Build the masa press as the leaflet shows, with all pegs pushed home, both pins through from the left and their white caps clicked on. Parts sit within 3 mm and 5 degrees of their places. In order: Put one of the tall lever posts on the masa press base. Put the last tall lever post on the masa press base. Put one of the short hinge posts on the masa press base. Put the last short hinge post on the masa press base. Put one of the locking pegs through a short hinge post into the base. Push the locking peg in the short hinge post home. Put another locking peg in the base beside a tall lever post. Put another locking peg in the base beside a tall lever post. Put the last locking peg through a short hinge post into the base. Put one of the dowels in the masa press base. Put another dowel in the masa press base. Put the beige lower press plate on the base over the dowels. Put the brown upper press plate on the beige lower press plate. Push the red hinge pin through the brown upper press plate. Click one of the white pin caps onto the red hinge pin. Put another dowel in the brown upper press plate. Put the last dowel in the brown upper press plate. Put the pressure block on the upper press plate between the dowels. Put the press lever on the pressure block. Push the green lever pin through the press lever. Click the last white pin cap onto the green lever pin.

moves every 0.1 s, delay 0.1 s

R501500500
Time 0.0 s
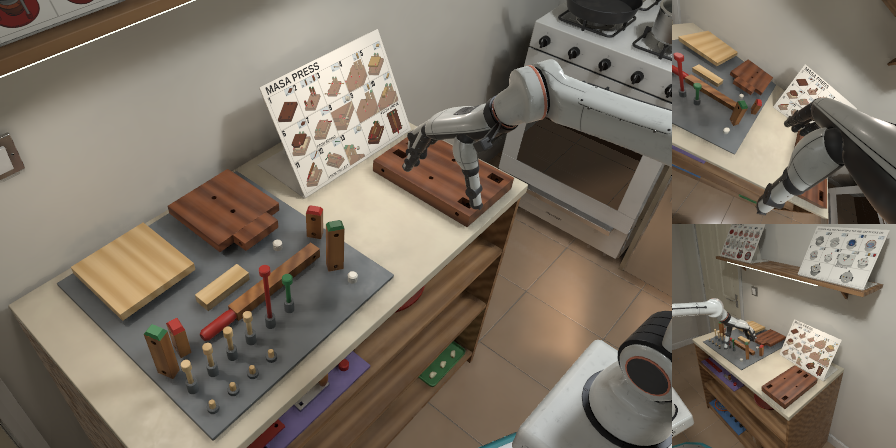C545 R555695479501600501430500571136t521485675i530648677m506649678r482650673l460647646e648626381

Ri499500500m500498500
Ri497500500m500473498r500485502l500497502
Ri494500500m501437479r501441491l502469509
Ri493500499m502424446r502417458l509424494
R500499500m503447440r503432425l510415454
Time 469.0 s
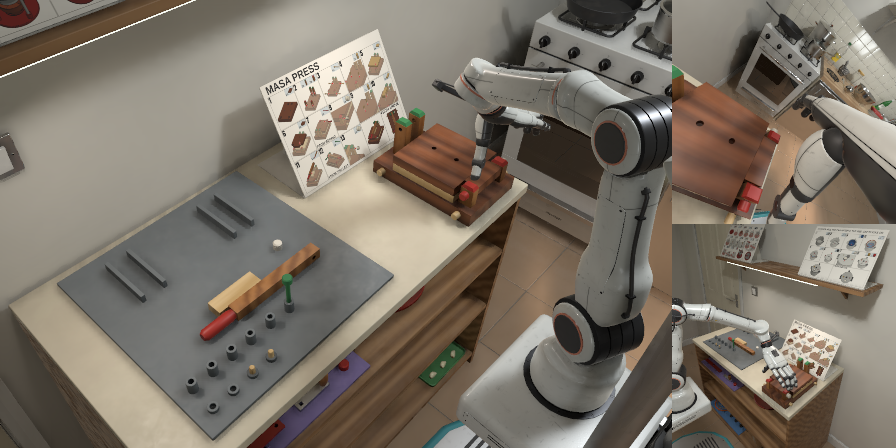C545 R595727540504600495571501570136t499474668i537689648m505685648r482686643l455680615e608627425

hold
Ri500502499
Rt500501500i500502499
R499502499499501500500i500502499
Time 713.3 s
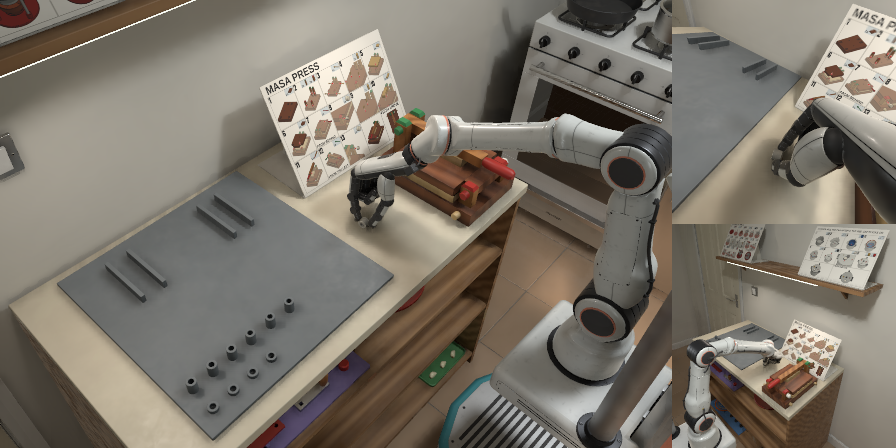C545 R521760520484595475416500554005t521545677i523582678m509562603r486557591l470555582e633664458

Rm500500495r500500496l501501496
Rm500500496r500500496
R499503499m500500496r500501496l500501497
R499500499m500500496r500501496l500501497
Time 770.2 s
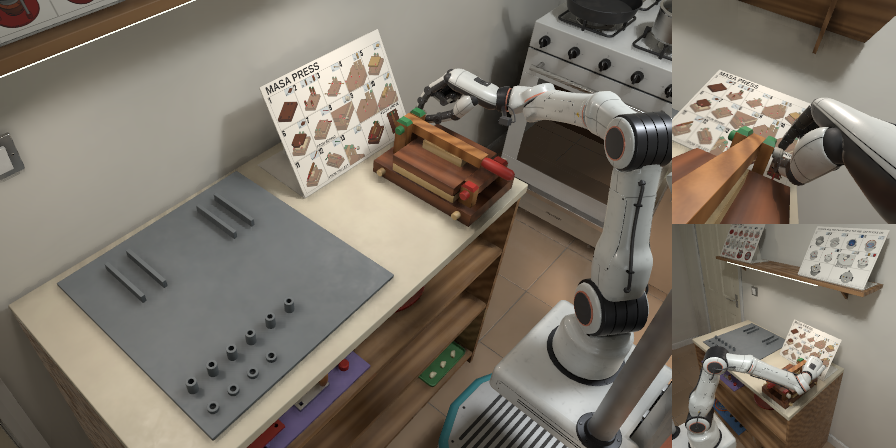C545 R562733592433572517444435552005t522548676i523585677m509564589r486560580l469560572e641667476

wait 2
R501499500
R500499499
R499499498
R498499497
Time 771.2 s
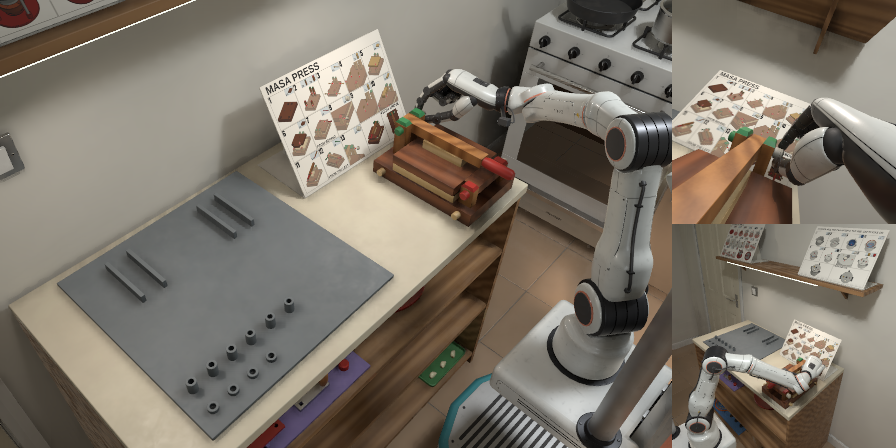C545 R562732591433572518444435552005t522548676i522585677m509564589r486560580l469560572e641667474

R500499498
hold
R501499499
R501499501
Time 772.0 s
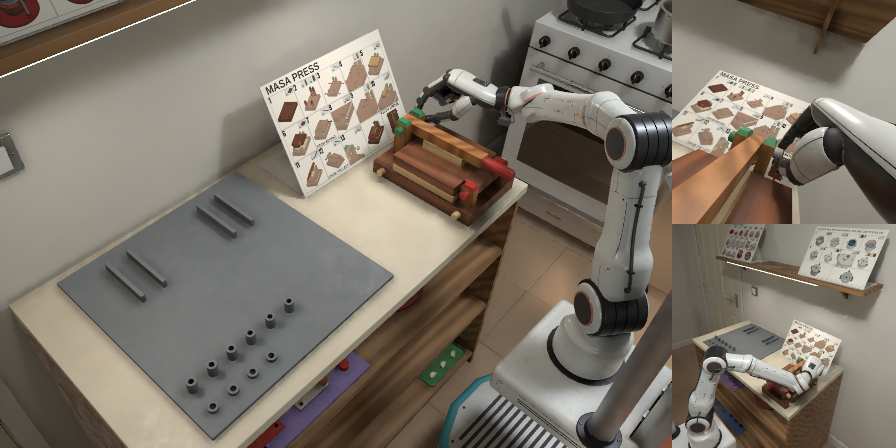C545 R562732591433572517444435552006t521548676i522586677m509564589r486560580l469560572e641667475

Rt501510497i501490497
Rt500504499i500497499
Rt500499500i500501500
Rt500499500i500501500
Rt500498500i500501500
Rt500498500i500502500
Rt500493500i500506500m500499502r500499502l500499502
Rt500491500i499508500m500500503r501496504
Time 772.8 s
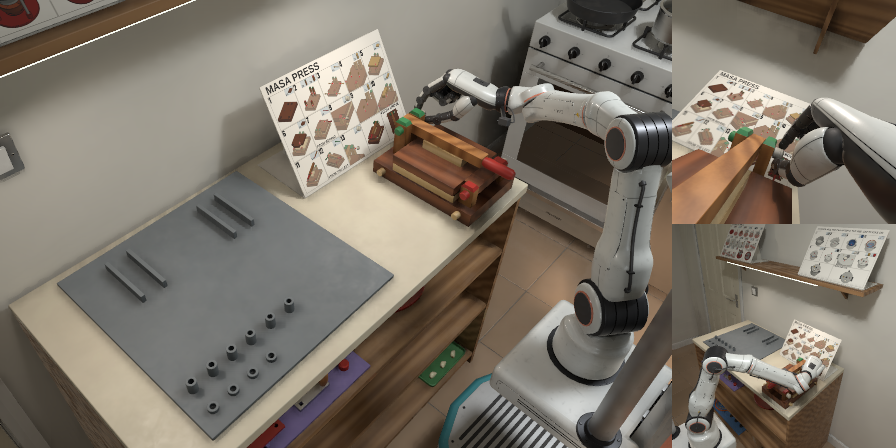C545 R562732591433572517444435552010t521545676i522589678m509564589r486560580l469560572e641667475

Ri499507500m500498510r500498508l501497507
Rm500499506r500499506l501498504
Rm499499509r500500504l501498507
Rm499500508r500500503l501499506
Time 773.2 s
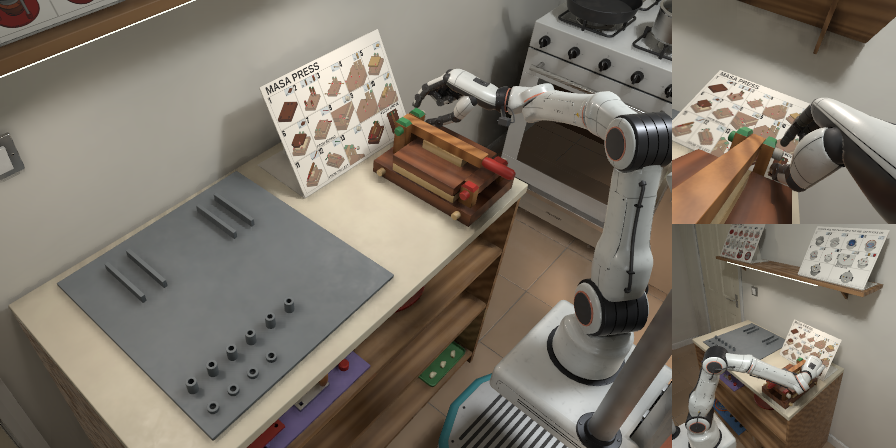C545 R562732591433572517444435552021t521537676i521597678m509562597r486558587l469557578e641667475

Rr500500503
R502498499r500500503
R504496499r500500503l500500501
R507493499r500500503
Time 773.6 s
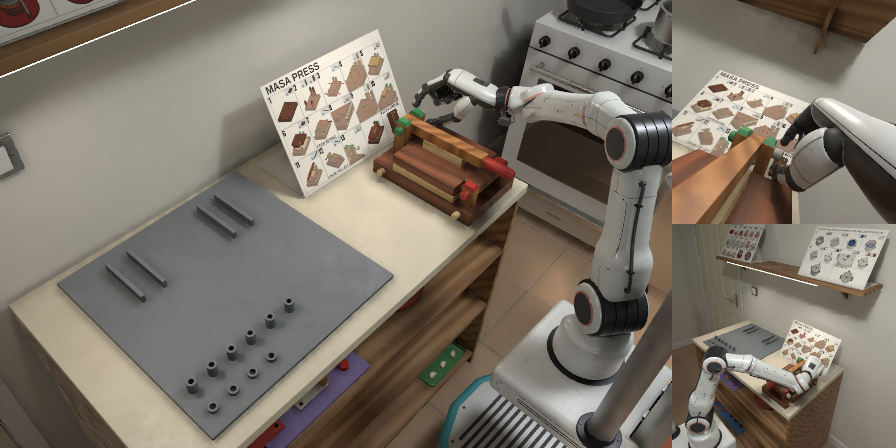C545 R562732591433572517444435552022t521536676i522598678m509561605r486557591l470556584e641667474

R509491498
R512487498
R514485498
R515484497
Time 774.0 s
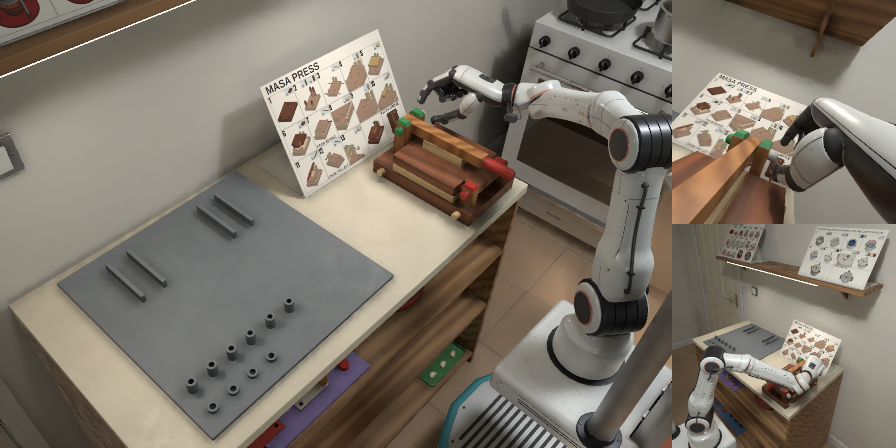C545 R566728591433572518444435552022t521536676i522598678m509562605r486557594l470556584e642666472

R515486497
R512489497
R509491498
R504494498
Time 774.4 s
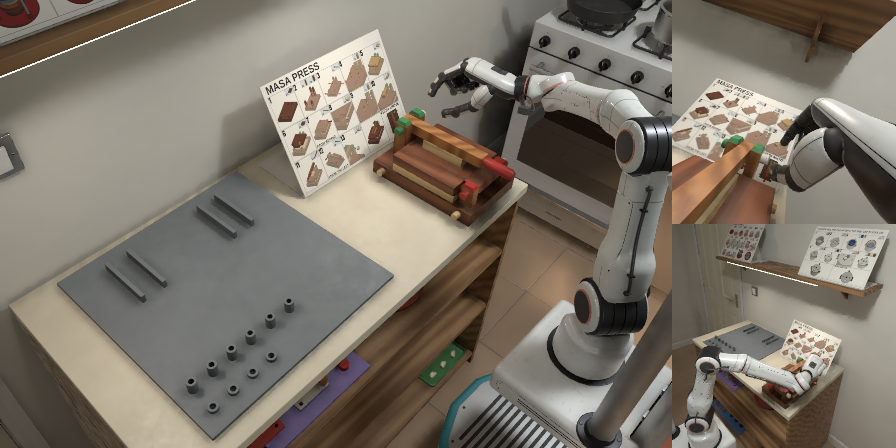C545 R572722590433572518444435552022t521536676i522598678m509562605r486557594l470556584e644665469

R501498499
hold
hold
R505493498t500496500i500503500
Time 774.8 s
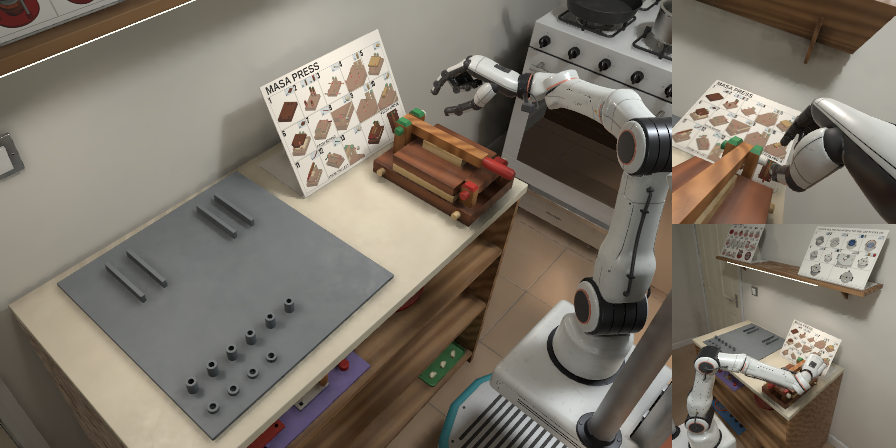C545 R573722590433572517444435552022t521536676i522598678m509562605r486557594l470556584e644665469

R511486496t500490500i500509500
R518480494499500498500t500485500i499514500m500500501
R523478494497500495500t500483500i499517500
R529477493496501493500t501483500i500517500
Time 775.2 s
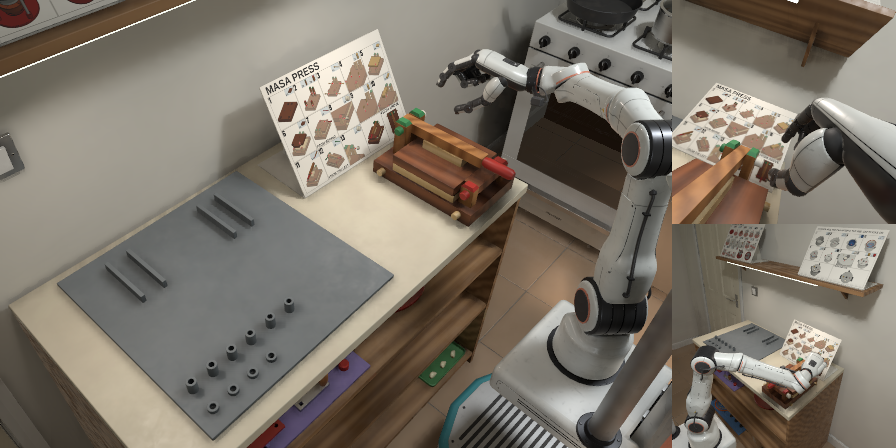C545 R580715588435574516442438553044t521521676i521612678m509562605r486557594l470556584e645664465

R532479492495501491500t500483500i500517500
R534482491494501488500t500483500i500517500
R535485490493501486500t500486500i500513500
R535488490492501485500t500491500
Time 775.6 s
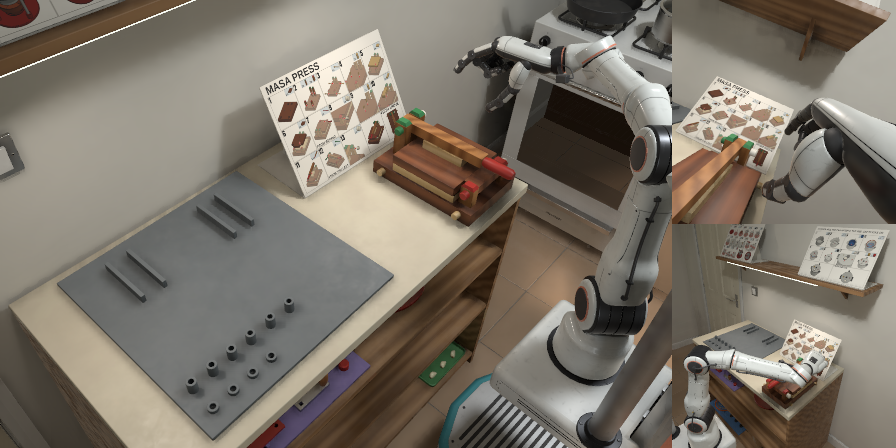C545 R595708584448585511435453559077t521500677i521634678m509562606r486557594l470556584e646663460

R535489490492501485500
R535488490492501485500
R535487491492501485500
R531489492492501486500
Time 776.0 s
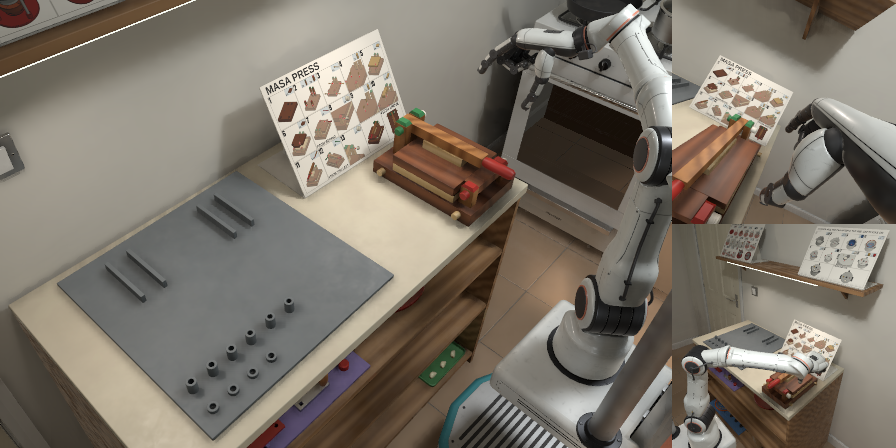C545 R611703579467595502429474565082t521496676i521637678m509562606r486557594l470556584e647663460

R527491492493501487500
R521493494494501490500
R516494496496500493500
R508497498497500496500
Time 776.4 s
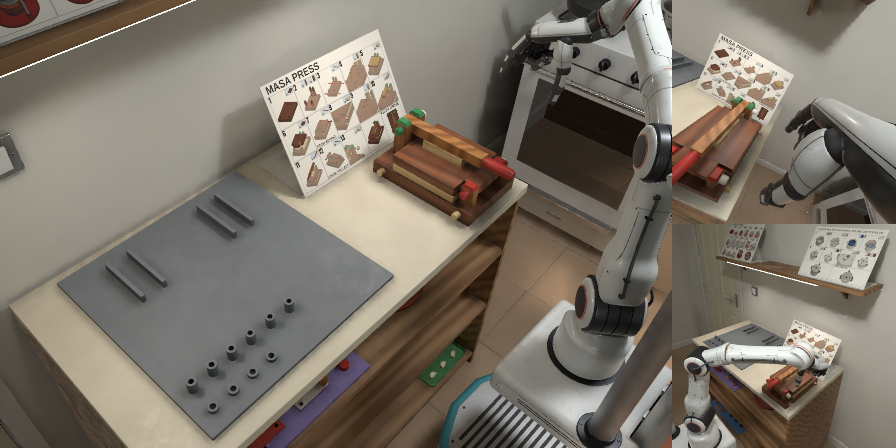C545 R622700577481598495428490568082t521496676i521637678m509562606r486557594l470556584e647664462

R502499499
hold
hold
hold
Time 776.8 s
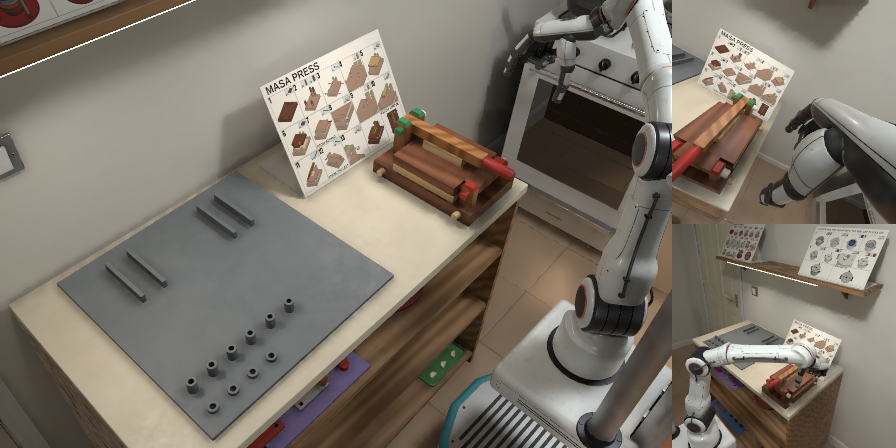C545 R623700577482598493427492568082t521496676i521637678m509562606r486557594l470556584e647664463

hold
hold
R499500499
hold
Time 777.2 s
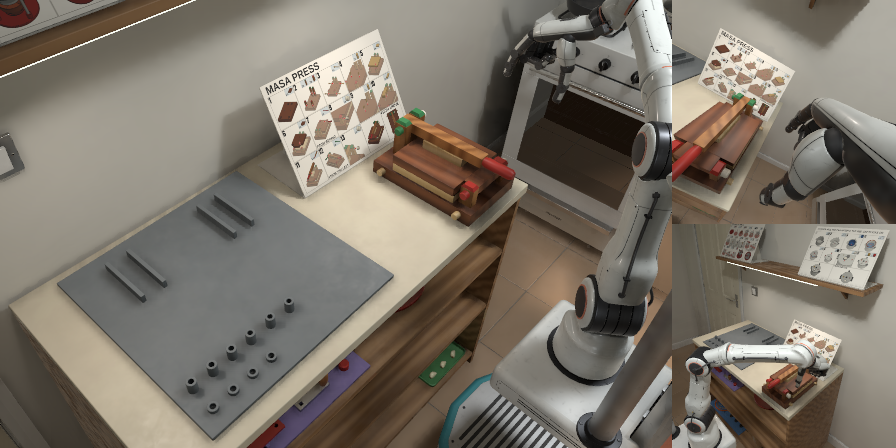C545 R622700577483598493427492568082t521496676i521637678m509562606r486557594l470556584e647664463

hold
hold
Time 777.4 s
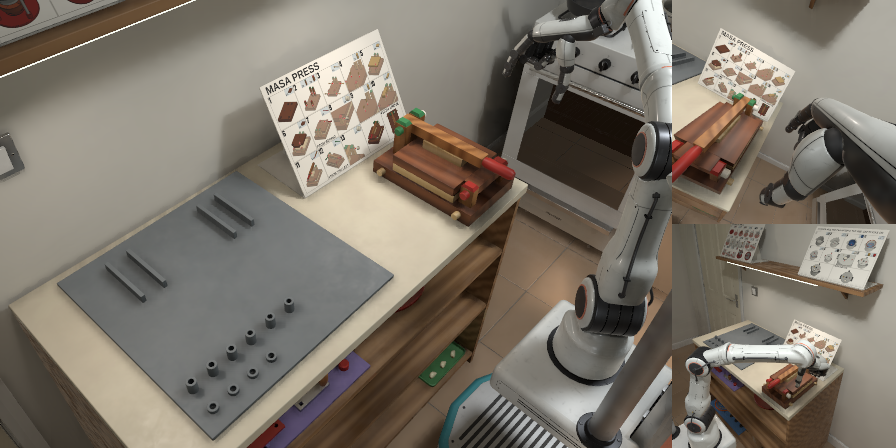C545 R622700576483598493427492568082t521496676i521637678m509562606r486557594l470556584e647664463

hold
R500500500
done
